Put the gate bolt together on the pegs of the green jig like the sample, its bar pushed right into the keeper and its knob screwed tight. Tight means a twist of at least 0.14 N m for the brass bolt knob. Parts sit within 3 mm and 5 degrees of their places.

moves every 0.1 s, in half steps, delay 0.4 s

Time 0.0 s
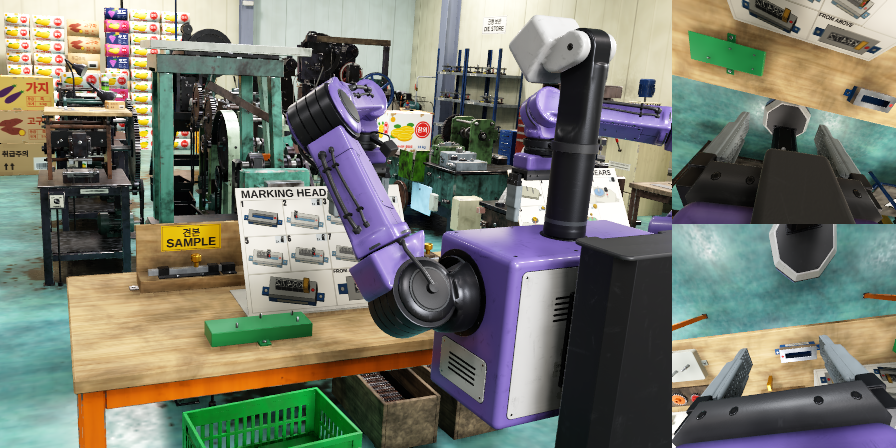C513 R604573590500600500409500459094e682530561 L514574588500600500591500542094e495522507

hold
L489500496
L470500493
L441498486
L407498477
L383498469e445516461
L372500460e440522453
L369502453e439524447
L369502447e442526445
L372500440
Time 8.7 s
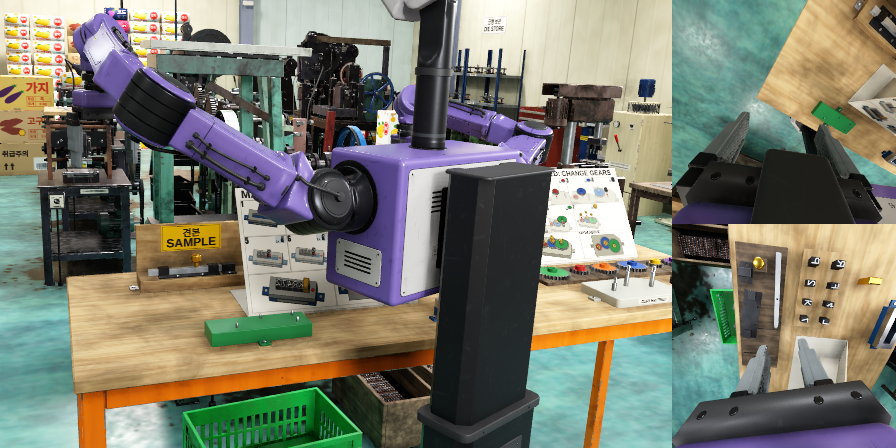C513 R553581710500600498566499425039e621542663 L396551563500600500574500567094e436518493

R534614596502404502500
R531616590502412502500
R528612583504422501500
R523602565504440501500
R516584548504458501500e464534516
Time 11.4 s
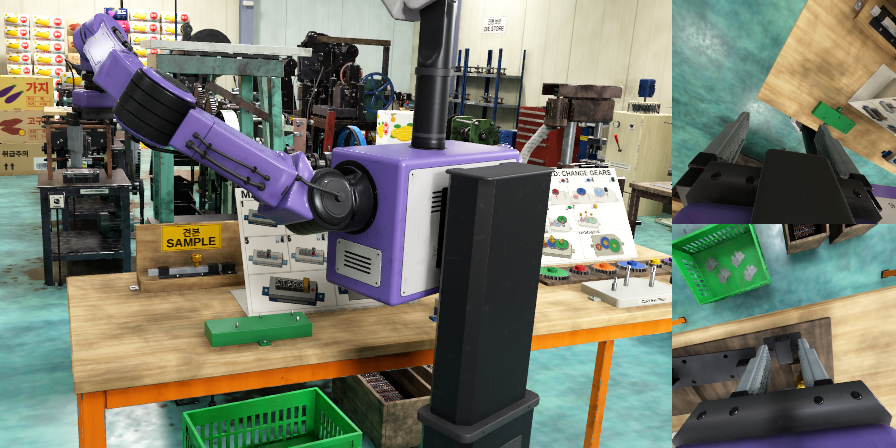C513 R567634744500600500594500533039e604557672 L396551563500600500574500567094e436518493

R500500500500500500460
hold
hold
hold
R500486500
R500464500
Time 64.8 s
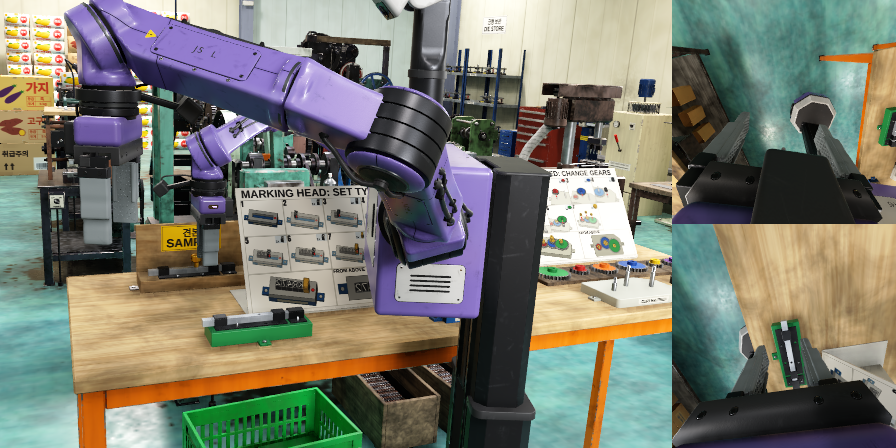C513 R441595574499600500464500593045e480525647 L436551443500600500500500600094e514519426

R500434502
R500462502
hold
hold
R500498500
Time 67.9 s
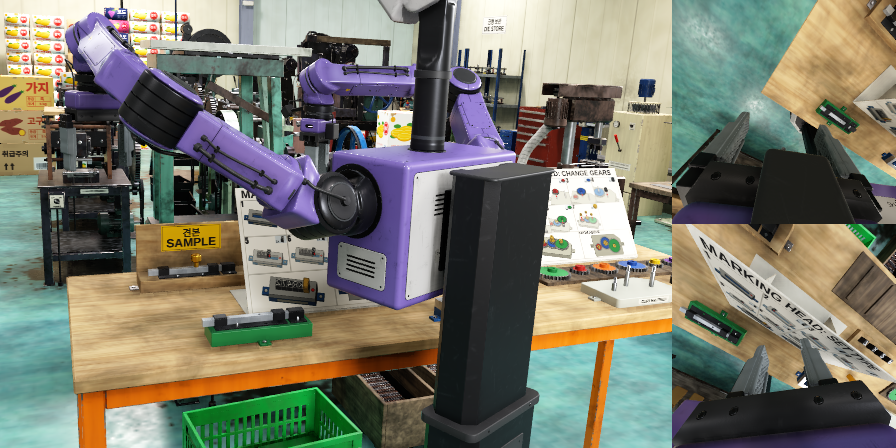C513 R494565645500600500543500590045e577513661 L396551559500600500572500569094e438519490

hold
hold
hold
hold
R506500521500504500500
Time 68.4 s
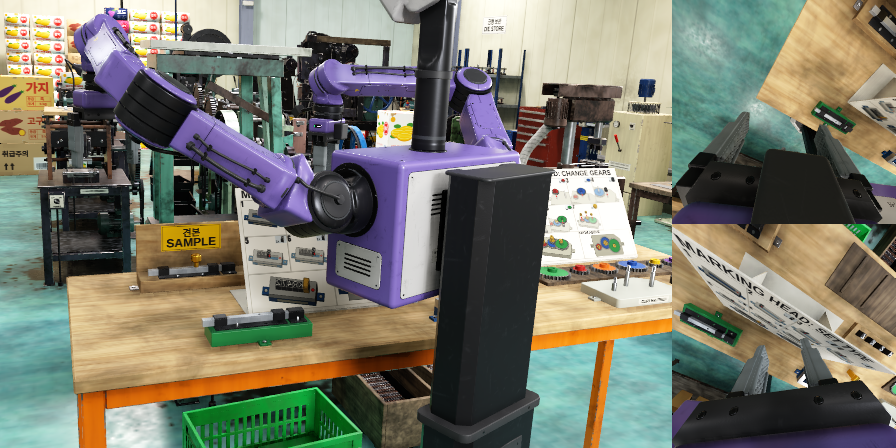C513 R497565646500600500546500589045e580513660 L396551563500600500574500567094e436519493

R511500545500508500500
R524500583500516500500
R535502614500522500500
R545504634500528500500
R552508643500534500500
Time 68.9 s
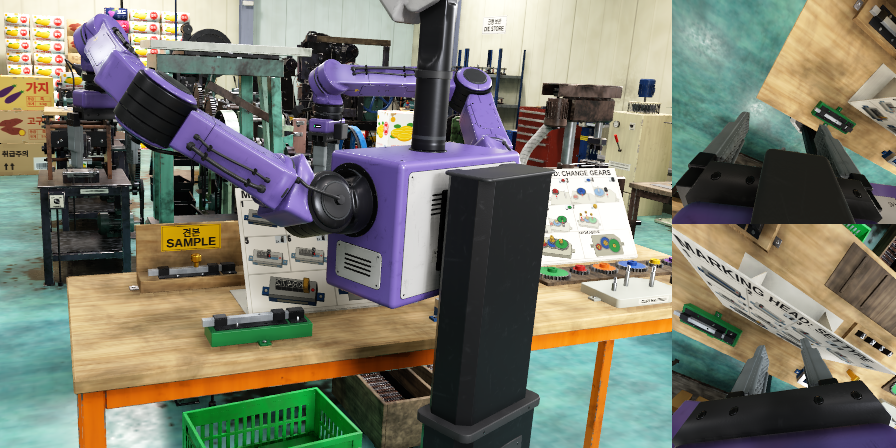C513 R497565648500600500546500589045e580513660 L396551563500600500574500567094e436519493

R558514644500538500500e544534519
R564522643500540500500
R568532639500542500500
R573538634502544500500
R578546629502544500500
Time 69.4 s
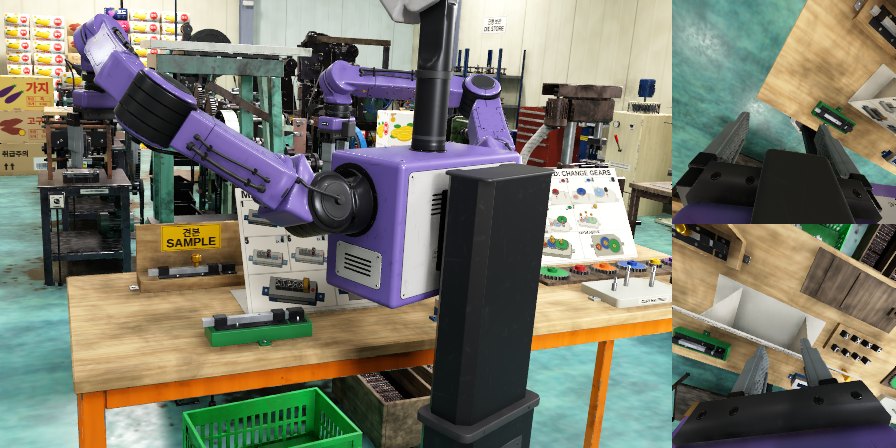C513 R504566670500600500560500580045e587517663 L396551563500600500574500567094e436519493

R583552622502546498500
R590556613502546498500
R594562602502548500500e546544509
R599566595502548500500e550546506
R604570590500548500500e551548504
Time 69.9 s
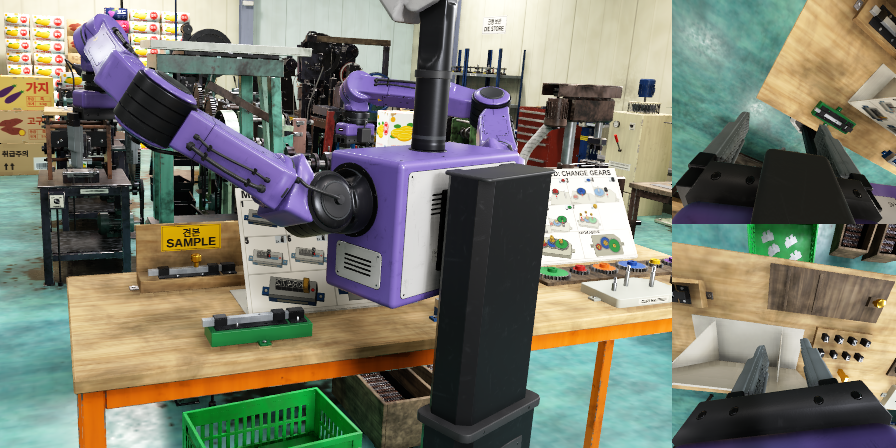C513 R517572696499600500580501561045e595523666 L396551563500600500574500567094e436519493

R607574586500546500500
R611578581500546500500
R613582572502544500500
R614584566502544500500
R617590560502540500500
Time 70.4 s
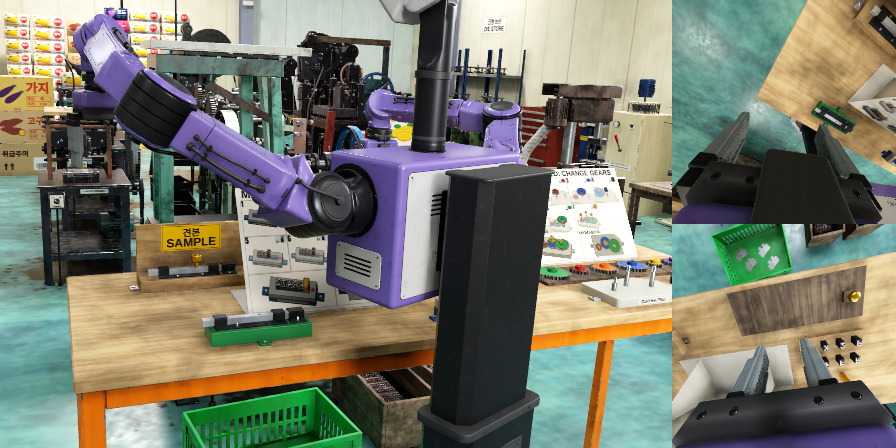C513 R535584715500600500594500533045e603531667 L396551563500600500574500567094e436519493

R617592558500538500500
R616596552500534498500
R609594545500532498500
R591588534502526498500
R567576523502518500500
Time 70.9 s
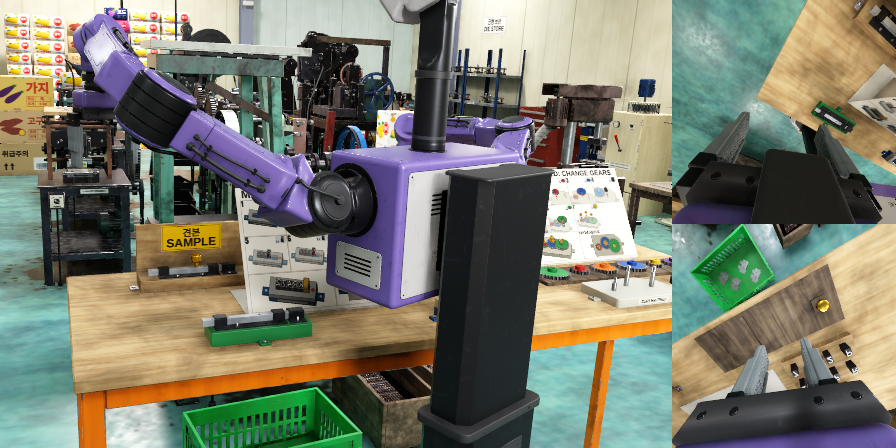C513 R556600729499600500600501505045e612539667 L396551563500600500574500567094e436519493

R541560513
R521546507
R509534503
R502526502
R498516500
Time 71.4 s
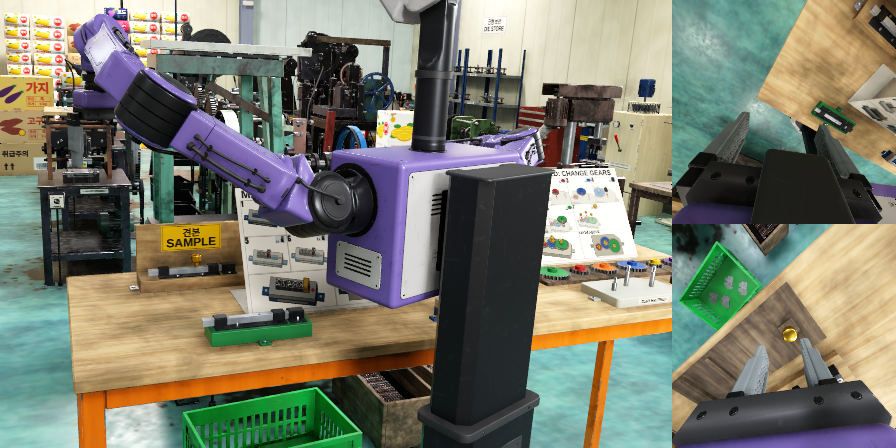C513 R575618737500600500599500486045e617547666 L396551563500600500574500567094e436519493

hold
hold
hold
hold
R500508498
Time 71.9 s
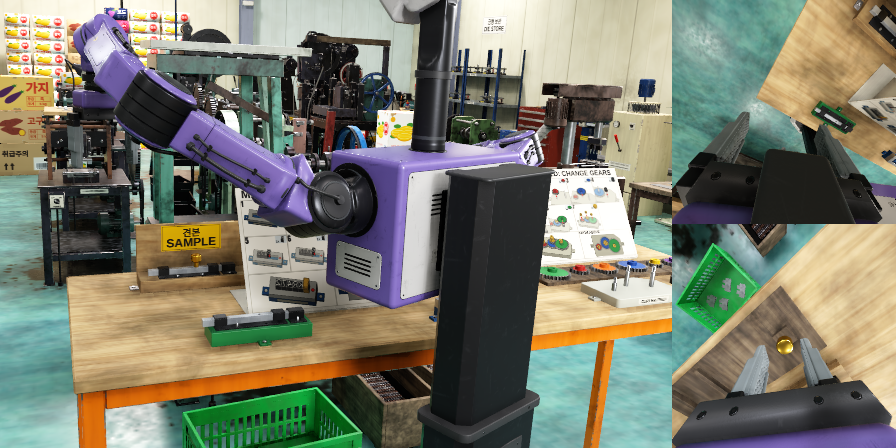C513 R576623737500600500599500486045e617548666 L396551563500600500574500567094e436519493

R499516496
R501528494e500510502
R499536496e498514502
R500536498
R500532500500502500500
R500524500
R500516500
